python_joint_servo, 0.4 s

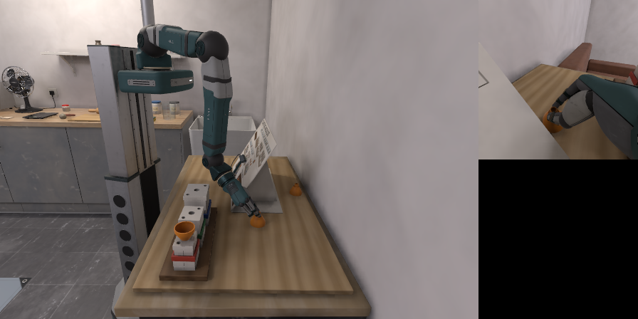R joints 30 89 98 -59 54, 523 -228 59, 61 21 -77, 33 -94 0, 3, tips 15 32 124, 16 57 126, 6 44 69. Torso joints 965. Base. Camera 626 -952 528, -21 91 -36, 97 24 2
arm.servo_j([0.528, 1.558, 1.703, -1.033, 0.949])
arm.gripper.move(0.003)
arm.move_thumb(0.015, 0.032, 0.124)
arm.move_index(0.016, 0.057, 0.126)
arm.move_middle(0.006, 0.044, 0.069)
torso.move(0.965)
base.move(0.000, 0.000, 0.000)

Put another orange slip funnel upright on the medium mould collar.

arm.servo_j([0.532, 1.506, 1.747, -1.016, 0.919])
arm.gripper.move(0.000)
arm.move_thumb(0.016, 0.042, 0.121)
arm.move_index(0.017, 0.049, 0.123)
arm.move_middle(0.006, 0.044, 0.064)
